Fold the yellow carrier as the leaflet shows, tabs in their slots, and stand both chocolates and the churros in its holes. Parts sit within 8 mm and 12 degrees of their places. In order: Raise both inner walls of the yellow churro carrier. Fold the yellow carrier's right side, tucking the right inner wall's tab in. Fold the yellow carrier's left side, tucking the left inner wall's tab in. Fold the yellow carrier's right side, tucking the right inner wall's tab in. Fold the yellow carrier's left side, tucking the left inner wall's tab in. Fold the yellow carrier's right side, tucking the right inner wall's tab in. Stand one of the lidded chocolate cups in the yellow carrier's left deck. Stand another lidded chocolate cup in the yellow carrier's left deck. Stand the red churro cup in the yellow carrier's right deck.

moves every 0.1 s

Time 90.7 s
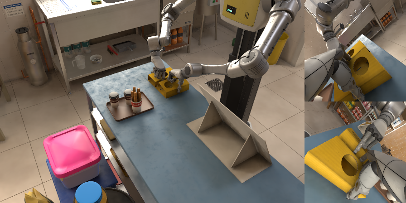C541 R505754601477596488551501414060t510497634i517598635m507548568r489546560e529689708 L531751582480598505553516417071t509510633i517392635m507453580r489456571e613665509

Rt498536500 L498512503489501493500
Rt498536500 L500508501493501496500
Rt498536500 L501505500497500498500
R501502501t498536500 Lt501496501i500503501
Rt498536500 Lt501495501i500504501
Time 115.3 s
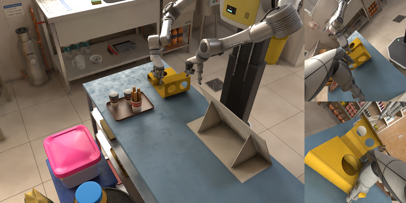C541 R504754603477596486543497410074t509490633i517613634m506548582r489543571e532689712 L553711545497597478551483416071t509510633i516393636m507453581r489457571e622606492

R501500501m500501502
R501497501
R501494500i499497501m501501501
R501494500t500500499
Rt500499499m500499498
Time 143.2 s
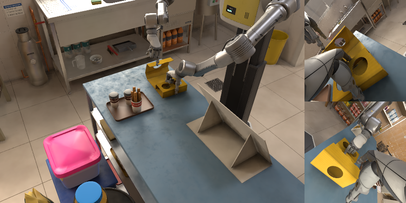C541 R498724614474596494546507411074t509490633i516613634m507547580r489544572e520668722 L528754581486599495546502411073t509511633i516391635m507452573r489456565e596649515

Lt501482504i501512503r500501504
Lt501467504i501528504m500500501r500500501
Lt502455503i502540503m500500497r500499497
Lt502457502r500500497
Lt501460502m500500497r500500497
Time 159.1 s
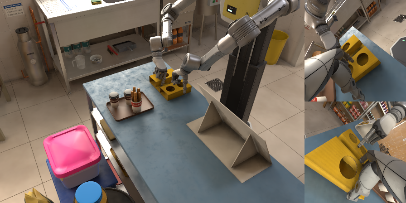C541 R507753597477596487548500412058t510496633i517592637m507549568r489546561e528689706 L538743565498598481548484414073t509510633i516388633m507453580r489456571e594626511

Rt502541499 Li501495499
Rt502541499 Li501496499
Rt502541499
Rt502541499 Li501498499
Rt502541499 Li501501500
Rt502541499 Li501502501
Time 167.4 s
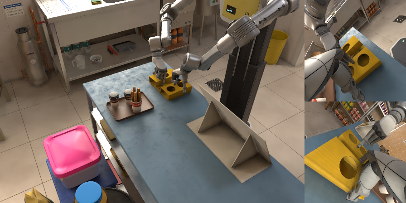C541 R508753596478597485551498414062t509494633i516597637m507549568r489546561e527688706 L538743566498598482548485414070t509510633i517394636m507453580r489456571e594626511

Ri501499500 Li500507501
Rt500501500i501497500 Li500506501
Rt500499500i501499501 Li500507501
Rt500498501i501502501m500499503r500499503
Rt499498501i500507499m500499507r500498506 Li500508502
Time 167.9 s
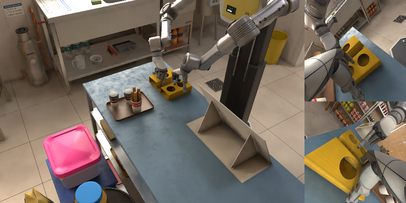C541 R508753596478596485551498414072t508487632i517603637m507548570r489546562e527688706 L538743566498598482548485414070t509510633i517393635m507453580r489456571e594626511

Rt500501501i500510497r500497507
Rt501504501i500511496m499500507r500499506
Rt501506502i500510497m499500506r500499504 L501504498498499499500
Rt501506502i500509497r500500503
Ri500504498 L502504497i499506501
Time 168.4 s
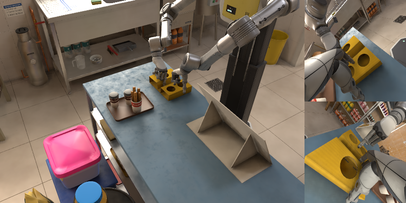C541 R508753596478596485551498414078t508487632i516616633m506547579r489543571e527688706 L538743566498598482548485414070t509510633i517395636m507453580r489456571e594626511

Rt501506501i500499500m500500501
R502502498i500497501m500500501 Li499504500
R502504498t501506501i500498501 Li500503500
R502505499t501506502
Rt501506502 Li500506502
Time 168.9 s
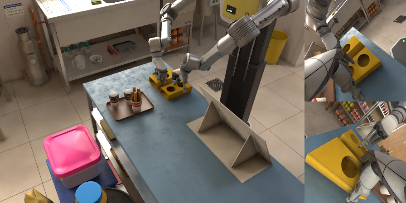C541 R508754596479596485551498414073t509490633i516613634m506547581r489544571e527688706 L538743566498598482548485414070t509510633i516394636m507453580r489456571e594626511

Rt501505501m501500501 Li500507502
Rt501504500 Li500506501
Rt501504501 Li500504500
Rt501504501m500499500 Li500502500
Rt500503501
Rt500502500 Li500503501
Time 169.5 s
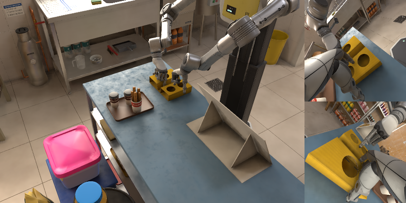C541 R508754596479596485551498414071t509492633i516613634m507546581r489544571e527688706 L538743566498598482548485414070t509510633i516394636m507453580r489456571e594626511

Rt501503501m499500499 Li500504501
Rt501504501 Li500505501
R501500499 Li500506501
Rt501504501m500501500
Li500507502
Rt501504501 Li500507502
Li500505501
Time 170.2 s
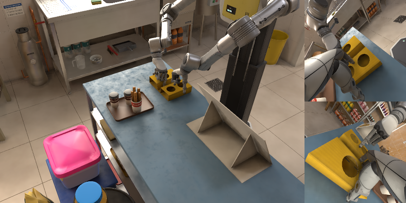C541 R508754596479596485551498414071t509493633i516613634m506547580r489544571e527688706 L538743566498598482548485414069t509510633i516395636m507453580r489456571e594626511

Li500504500
Li500502500
hold
Li500505501
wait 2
Rm500499500
Li500506501
hold
Li500507502
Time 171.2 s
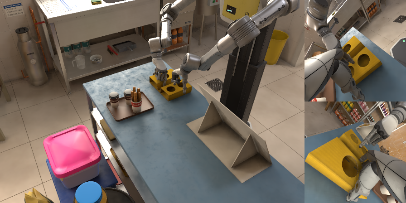C541 R508754596479596485551498414070t509493633i516613634m506547580r489544571e527689706 L538743566498598482548485414070t509510633i516395636m507453580r489456571e594626511

hold
Li500506501
Rm501500500 Li500504500
Li500503500
Li500504501
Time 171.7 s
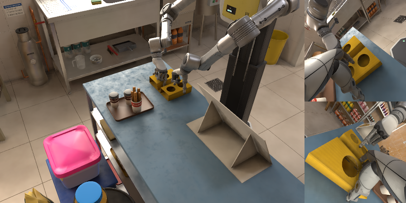C541 R508754596479596485551498414070t509493633i516613634m507547580r489544571e527689706 L538743566498598482548485414070t509510633i516394636m507453580r489456571e594626511

Li500503501
Rm499501500 Li500504501
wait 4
Rm500499500
Li501505501
hold
hold
hold
Li500506501
hold
hold
Li500507502
Rm500501500
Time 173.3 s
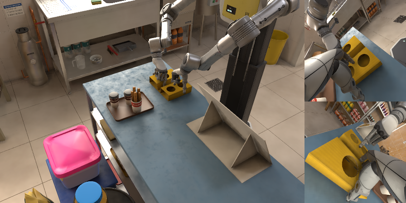C541 R508754596479596485551498414070t509493633i516613634m506547580r489544571e527689706 L538743566498598482548485414069t509510633i517395636m507453580r489456571e594626511

Li500505501
Li500504500
Li500502500
Rm501500500 Li500502500
Rt501504501 Li500505501
hold
Li500506502
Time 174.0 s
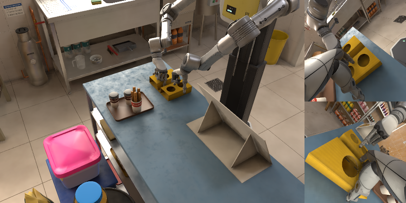C541 R508754596479596485551498414071t509493633i516613634m507548580r489544571e527688706 L538743566498598482548485414070t509510633i517394636m507453580r489456571e594626511

Rm499499500 Li500507502
Li500504500
Li500503500
Li500501500
hold
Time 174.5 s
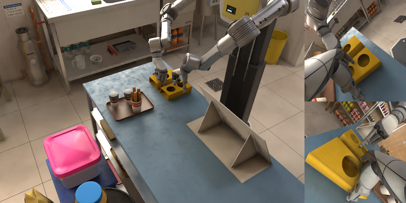C541 R508754596479596485551498414070t509493633i516613634m506547580r489544571e527688706 L538743566498598482548485414070t509510633i517394636m507453580r489456571e594626511

Li500503500
Li500504501
Rm500501500 Li500506501
Li500507502
hold
hold
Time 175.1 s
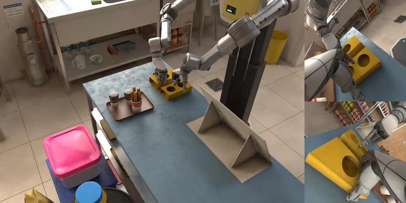C541 R508754596479596485551498414070t509493633i516613634m506547580r489544571e527689706 L538743566498598482548485414069t509510633i516395636m507453580r489456571e594626511

Li500504500
Li500503500
hold
Rm500499500
Li500504501
Li500505501
Li500506501
Rm501500500
Rt501505502i500494501 Li500507502
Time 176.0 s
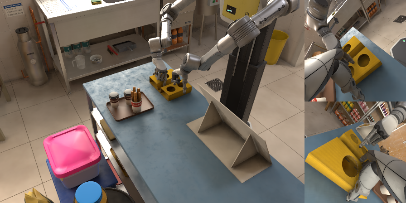C541 R508754596479596485551498414070t509493633i516613634m507547580r489544571e527689706 L538743566498598482548485414070t509510633i516394636m507453580r489456571e594626511

Rt501504501i500491501 Li500507502
Rt501508501i500492502m499500500 Li501507502
Rt501524502i500482504m499500497r500500498
Rt502537501i501468504m500500496r500500497
Rt502541499i502460502r500500497 Li500506501
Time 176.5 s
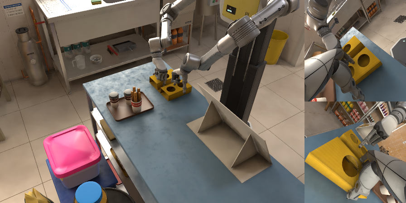C541 R508754596479596484551497414063t510498634i516607636m507547578r489544569e527688706 L538743566498598482548485414069t509510633i517395636m507453580r489456571e594626511

Rt502540499m500500497r500500497 Li500505500
Rt501539499m500500497r500500497 Li500504500
Rt501539499i501464501m500500497r500500497
Rt501539499m500500497r500501497 Li500507502
Rt501539499m500500497r500501497 Li500508502
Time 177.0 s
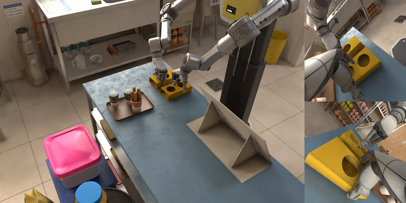C541 R508754596479596484551496414061t510498633i516604636m507547573r489544565e527688706 L538743566498598482548485414070t509510633i517395636m507453580r489456571e594626511

Rt501539499m500500497r500501497 Li500509502
Rt501539499m500500497r500501497 Li501506501
Rt501539499m500501497
Rt501539499r500501499
Rt501539499m500501498r500501499 Li500505501
Rt501539499
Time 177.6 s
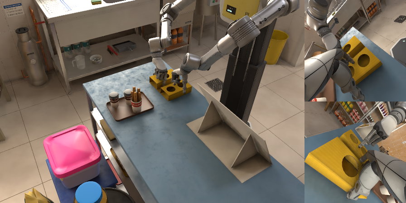C541 R508754596479596484551497414062t510498633i516604636m507548568r489546560e527688706 L538743566498598482548485414069t509510633i516395636m507453580r489456571e594626511

Rt501539499
Rt501539499
Rt501539499
Rt501539499
Rt501539499
Rt501539499i502466501
Rt501539499
Rt501539499
Rt500539499
Rt500539499
Rt500539499
Rt500539499
Rt500539499 Li501506501
Rt500539499
Rt500539499
Rt500539499
Rt500540499
Rt500540499 Li500507501
Rt500540499
Rt500540499
Rt500540499i501467501 Li500507502
Rt500540499
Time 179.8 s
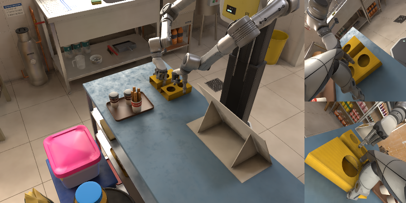C541 R508754596479596484551496414061t510498633i517603636m507548567r489546560e527688706 L538743566498598482548485414069t509510633i516395636m507453580r489456571e594626511

Rt500540499
Rt500540499
Rt500540499 Li501506501
Rt500540499 Li501505501
Rt500540499 Li501504500
Rt500540499
Rt500540499 Li500504501
Rt500540499 Li500507502
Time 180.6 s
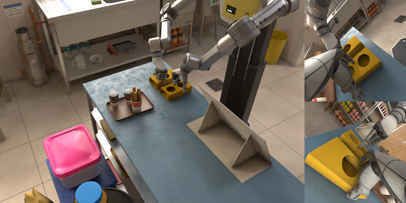C541 R508754596479596484551497414061t510498633i517603636m507548567r489546560e527688706 L538743566498598482548485414070t509510633i517395636m507453580r489456571e594626511

Rt500540499 Li500508502
Rt500540498 Li500505501
Rt500540498
Rt500540498 Li500504500
Rt500540499 Li500503500
Rt500540499 Li500504501
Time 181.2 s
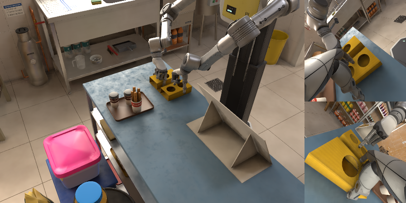C541 R508754596479596484551496414061t510498633i517603636m507548567r489546560e527688706 L538743566498598482548485414070t509510633i516395636m507453580r489456571e594626511

Rt500540498
Rt499520501i500484502
R501502500502500501500t500501500i500499500
Rt501515501i500490501m500499511r500497510
Rt502530500i501474502m500499508r500498508
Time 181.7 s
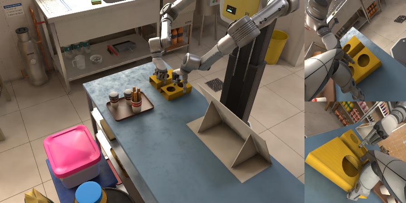C541 R508754596479597485551497414061t510498633i516604636m507546572r489544565e527688706 L538743566498598482548485414069t509510633i516395636m507453580r489456571e594626511

Rt503542498i502461500m500500504r500500503
R501502500t502541498m500501498r500500497 Li501503500
Rt502540497m500500497r500500497
Rt502541497m500500497r500501497
Rt502540497m500500497r500501497 Li501506502
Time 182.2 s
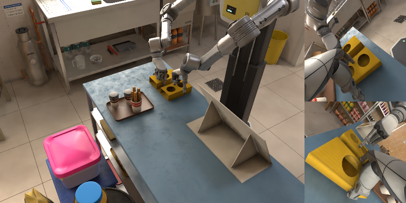C541 R508754596479597485551498414058t510500633i517601636m507547571r489545563e527689706 L538743566498598482548485414070t509510633i517394635m507453580r489456571e594626511

Rt502540497m500501497 Li500507502
Rt502540497r500501498 Li500507502
Rt502540497m500501498 Li500504500
Rt502540497
Rt502540497 Li500503500
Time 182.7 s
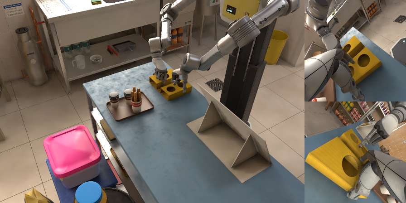C541 R508754596479597485551498414059t510500633i517601636m507549568r489546561e527689705 L538743566498598482548485414070t509510633i517395636m507453580r489456571e594626511

Rt502540497 Li500506502
Rt502540497 Li500507502
Rt502540497
Rt502540497 Li501504500
Rt502540497 Li501503500
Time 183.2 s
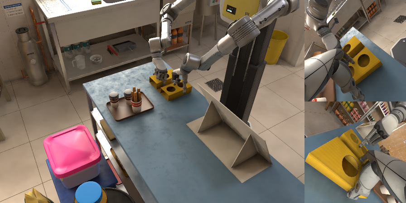C541 R508754596479597485551498414059t510500633i517601636m507549568r489546561e527689705 L538743566498598482548485414069t509510633i517395636m507453580r489456571e594626511

Rt502540497
Rt502540497 Li500506502
Rt502540497 Li500507502
Rt502540497
Rt502540497 Li500504500
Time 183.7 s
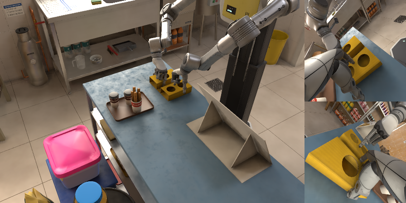C541 R508754596479597485551498414059t510500633i517601636m507549568r489546561e527689705 L538743566498598482548485414069t509510633i516395636m507453580r489456571e594626511

Rt502540497
Rt502540497 Li501503500
Rt502540497
Rt502540497 Li501504501
Rt502540497 Li500505501
Rt502540497 Li500506502
Rt502540497 Li500507502
Rt502540497 Li500508502
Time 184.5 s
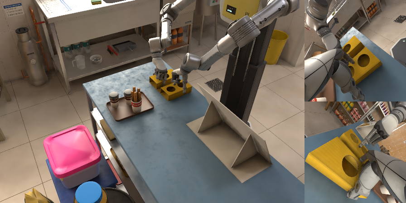C541 R508754596479597485551498414059t510500633i517601636m507549568r489546561e527689705 L538743566498598482548485414069t509510633i517395636m507453580r489456571e594626511

Rt502540497
Rt502540497 Li501507501
Rt502540497 Li501506501
Rt502540497 Li501505501
Rt502540497 Li500506501
Rt502540497
Rt502540497
Rt502540497 Li500505501
Rt502540497
Rt502540497
R501502500501500501500t502540497
R501503500503501502500t502540497
R501505500504501502500t502540497
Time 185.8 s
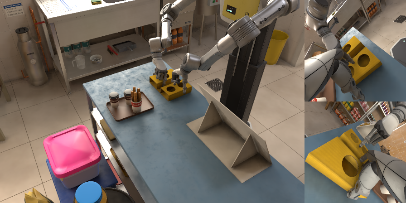C541 R508754596478597486551500414059t510500633i517601636m507549568r489546561e527689705 L538743566498598482548485414069t509510633i516395636m507453580r489456571e594626511

R501507501t502540497
R500509502t502540497 L502502498
R499512503t502540497 L502496498i501507501
R499513504t502540497 L501487498
Rt502540497 L500475499i501498500
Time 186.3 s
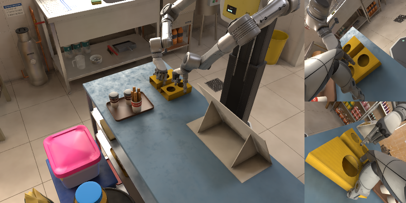C541 R508755596477596487551500414059t510500633i517601636m507549568r489546561e527689705 L538741566499598481548484414066t509510633i517401637m507453580r489456571e593624511

R499513503503501501500t502540497 L504470495i500491499
Rt502540497 L514471485499500500500i499490498
Rt502540497 L523474474i499492498
Rt502540497 L526475470499499501500
Rt502540497 L526475470
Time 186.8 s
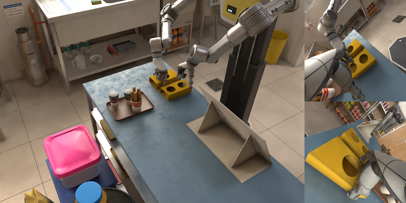C541 R508755596477596487550501414059t510500633i517601636m507549568r489546561e527689705 L546726557498598479549483415073t509510633i516389635m507453580r489456571e602610504

Rt502540497 L527475471
Rt502540497 L526475471500500500500
Rt502540497 L525476472499499500500
Rt502540497 L521481476499499500500
Rt502540497 L511489487
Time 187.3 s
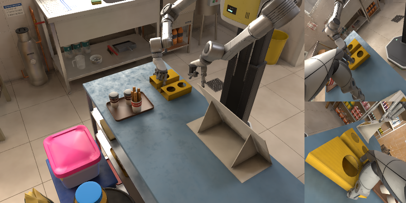C541 R508755596477596487550501414059t510500633i517601636m507549568r489546561e527689705 L559714543496597478551483416072t509510633i516389635m507453580r489456571e618597496

Rt502540497 L503497496
Rt502540497
Rt502540497
Rt502540497
Rt502540497
Rt502540497 L498500500
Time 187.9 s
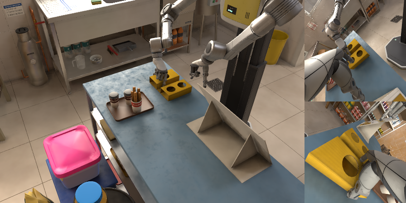C541 R508755596477596487550501414059t510500633i517601636m507549568r489546561e527689705 L560714542497597478550482415072t509510633i516389635m507453580r489456571e619595496

Rt502540497
Rt502540497
Rt502540497
Rt502540497
Rt501530499i501473501
Rt500516501i500486502
Rt500499500i500500501
Ri500500501
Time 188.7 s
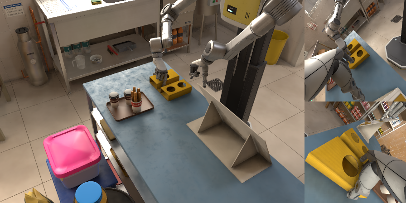C541 R508755596476596487550501414061t510499633i517604636m507549568r489546561e527689705 L559714542497597478550482415072t509510633i516389635m507453580r489456571e618595496

Ri500498500
R499513504t500501500i500497501
Rt500499500i500498501
Rt499496500i500502500m500500502r500499502
Rt499495500i500502499m499500505r500498505
Ri500501500m499499511r500497507
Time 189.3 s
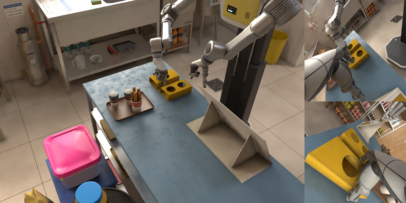C541 R508755596476596487550500414071t509492633i516612634m508547567r489545563e527689705 L559714542497597478550482416072t509510633i516389635m507453580r489456571e618595496

Rt499497500m499500513r500499506
Rt499497499i500499500m499501513r500500505
Rt500499500m499503511
Rm499504511r500500502 L500501499
Ri500495502m499505510
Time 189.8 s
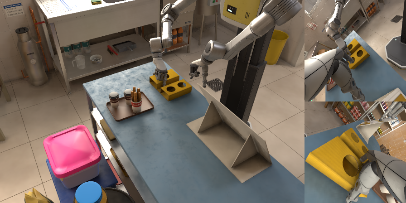C541 R508755596477596486550500413074t509489632i517615633m507543576r489544570e528689705 L559714542497597478550482415072t509510633i516389635m507453580r489456571e618595496

Ri500495502m499505509
Rt500502501i500495502m499506509
Ri499494502m499507509
R500511500503499500500m499508509
R501507498500497498500m499508509
